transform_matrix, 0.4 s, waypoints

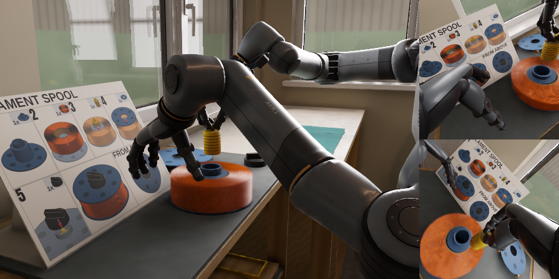R 561 24 181, 5 2 -100, 94 34 5, 4, tips 17 36 123, 24 54 124, 6 59 124, -13 52 120. L 556 241 133, -5 -30 -95, -98 17 0, 96, tips 17 13 122, 29 -104 124, 6 -107 125, -18 -107 121. Camera 212 872 361, 38 -90 -23, -92 -39 -1
right matrix: -0.340 0.939 0.046 0.561 0.940 0.340 0.016 0.024 -0.001 0.049 -0.999 0.181; gripper: 0.004; thumb: 0.017 0.036 0.123; index: 0.024 0.054 0.124; middle: 0.006 0.059 0.124; ring: -0.013 0.052 0.120
left matrix: -0.166 -0.985 -0.053 0.556 -0.936 0.174 -0.305 0.241 0.309 0.000 -0.951 0.133; gripper: 0.096; thumb: 0.017 0.013 0.122; index: 0.029 -0.104 0.124; middle: 0.006 -0.107 0.125; ring: -0.018 -0.107 0.121

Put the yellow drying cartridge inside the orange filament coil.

right matrix: -0.341 0.939 0.047 0.549 0.940 0.340 0.017 0.064 0.000 0.050 -0.999 0.171; gripper: 0.000; thumb: 0.018 0.046 0.120; index: 0.024 0.049 0.123; middle: 0.006 0.054 0.122
left matrix: -0.166 -0.985 -0.053 0.556 -0.936 0.174 -0.305 0.242 0.310 -0.001 -0.951 0.133; index: 0.029 -0.106 0.123
